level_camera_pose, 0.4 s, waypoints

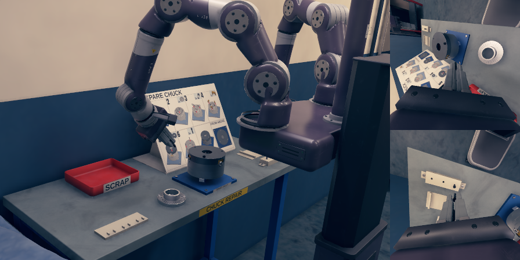R 328 496 1552, 0 100 0, -26 0 -97, 9. L -49 425 1203, 47 71 53, -47 71 -53, 4. Base. Camera 616, 2 30 95, 100 -7 0
R582624638500600500474500403009 L488606551547571553453571447004 B500500500

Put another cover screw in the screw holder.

R590633645500600501438501422000 L488606551547571553453571447000
